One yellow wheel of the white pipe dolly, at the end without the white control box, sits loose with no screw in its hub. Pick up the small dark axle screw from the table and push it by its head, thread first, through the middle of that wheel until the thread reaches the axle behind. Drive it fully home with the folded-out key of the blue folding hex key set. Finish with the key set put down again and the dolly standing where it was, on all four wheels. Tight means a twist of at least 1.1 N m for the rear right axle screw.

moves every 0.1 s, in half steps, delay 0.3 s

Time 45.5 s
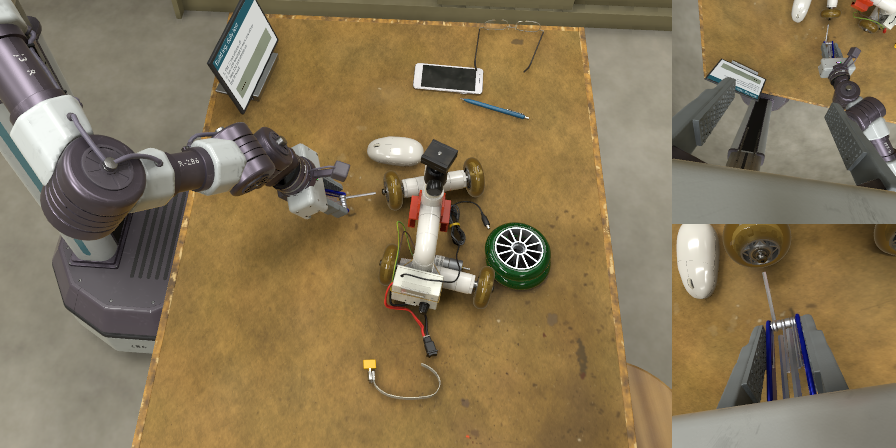C560 R495763417552585511518502402036e422668365 L486652458500600500491500400104e433571505

R500490510401502481500e501648658
R494494513412502484500e488618642
R492496509433502488500e495566608
R493496507460500492500
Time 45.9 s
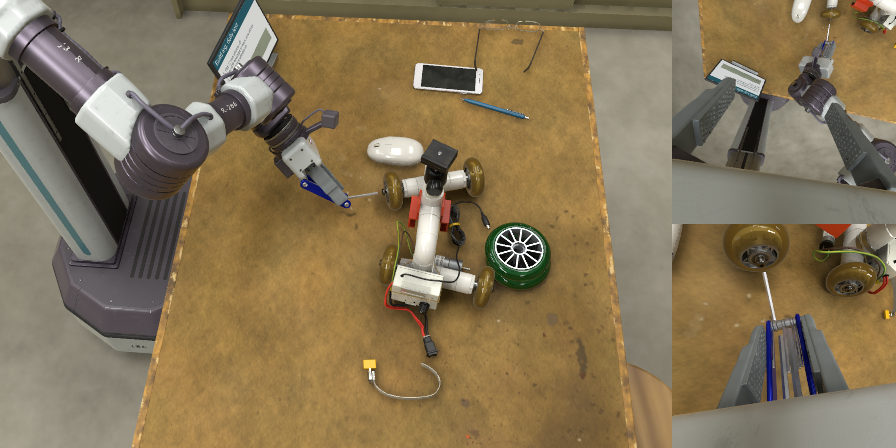C560 R496761417562565457514436424036e436681387 L486652458500600500491500400104e432571505

R495498504481500496500
R496500502
hold
hold
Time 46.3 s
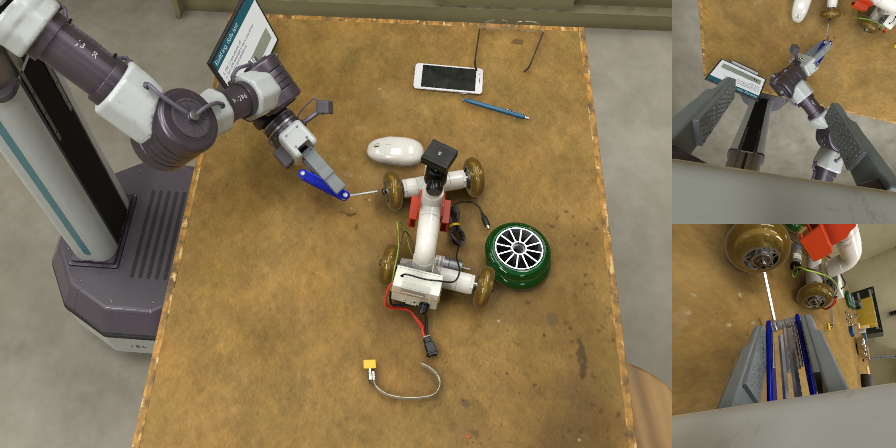C560 R496760418566538435508411456036e434698408 L486652458500600500491500400104e432571505

R502498501
R504498501
R504496501
R503496502
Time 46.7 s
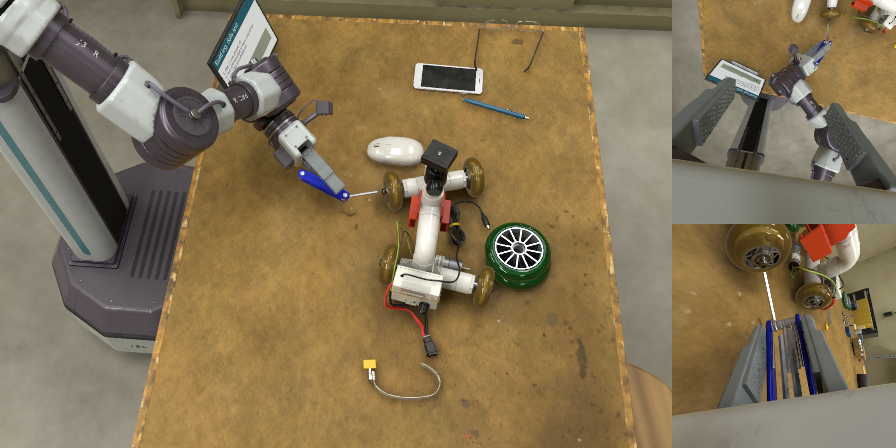C560 R496760418566537434508410457036e434698409 L486652458500600500491500400104e432571505

R502496501
R502498501
R501498503
R502496504
